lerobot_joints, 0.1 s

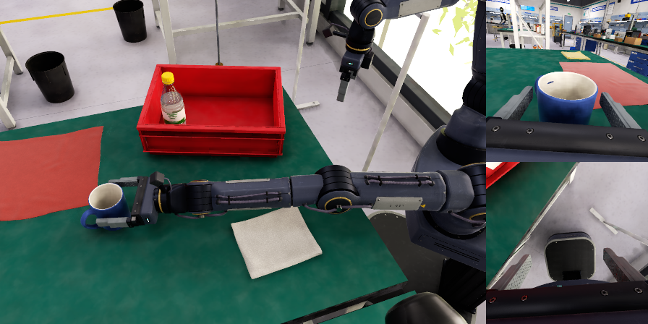R joints -42 32 -10 79 -12 80 36, 445 -3 152, 0 0 -100, 0 -100 0, 110. L joints 25 80 -20 6 43 0 139, 838 598 69, 89 45 -10, 45 -89 0, 103. Torso joints 400. Camera 323 910 791, 30 -60 -75, -89 -46 1
{"right_j1.pos": -41.8, "right_j2.pos": 32.4, "right_j3.pos": -9.7, "right_j4.pos": 79.3, "right_j5.pos": -11.8, "right_j6.pos": 80.1, "right_j7.pos": 36.3, "right_grip.pos": 100, "left_j1.pos": 25.3, "left_j2.pos": 80.4, "left_j3.pos": -20.2, "left_j4.pos": 6.3, "left_j5.pos": 43.0, "left_j6.pos": 0.3, "left_j7.pos": 139.1, "left_grip.pos": 94, "t1.pos": 399.7}

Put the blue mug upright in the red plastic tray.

{"right_j1.pos": -41.8, "right_j2.pos": 32.4, "right_j3.pos": -9.7, "right_j4.pos": 79.3, "right_j5.pos": -11.8, "right_j6.pos": 80.1, "right_j7.pos": 36.3, "right_grip.pos": 100, "left_j1.pos": 25.3, "left_j2.pos": 80.0, "left_j3.pos": -18.3, "left_j4.pos": 6.9, "left_j5.pos": 42.2, "left_j6.pos": 0.1, "left_j7.pos": 138.0, "left_grip.pos": 90, "t1.pos": 399.7}
